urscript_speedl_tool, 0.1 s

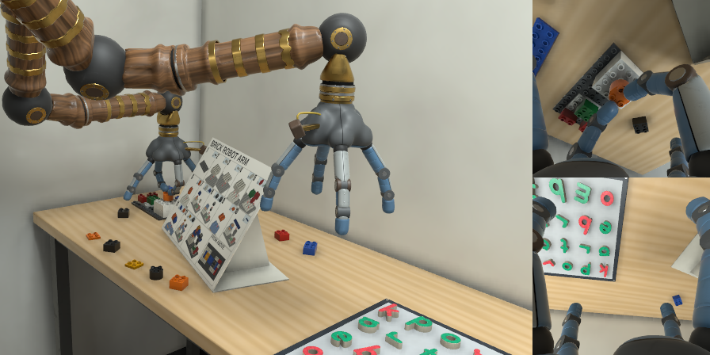R 124 272 891, 0 100 0, -9 0 100, 195, tips 0 -110 179, 109 0 179, 0 109 179, -109 0 179. L -278 467 1559, 0 100 0, 62 0 -78, 18, tips 0 18 163, 139 0 164, 0 -19 163, -133 0 167. Base. Camera 540, 1 25 97, 100 -5 0

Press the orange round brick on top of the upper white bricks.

speedl(in_tool([0.000, 0.000, 0.000, 0.00, 0.00, 0.00]), a=5) # right
rq_move(0) # right
set_thumb([0.000, 0.000, 0.000]) # right
set_index([0.000, 0.000, 0.000]) # right
set_middle([0.000, 0.000, 0.000]) # right
set_ring([0.000, 0.000, 0.000]) # right
speedl(in_tool([0.002, -0.003, 0.010, 0.00, 0.00, 0.03]), a=5) # left
rq_move(252) # left
set_thumb([0.000, 0.000, 0.000]) # left
set_index([0.000, 0.000, 0.000]) # left
set_middle([0.000, 0.000, 0.000]) # left
set_ring([0.000, 0.000, 0.000]) # left
set_base([0.000, 0.000, 0.00])
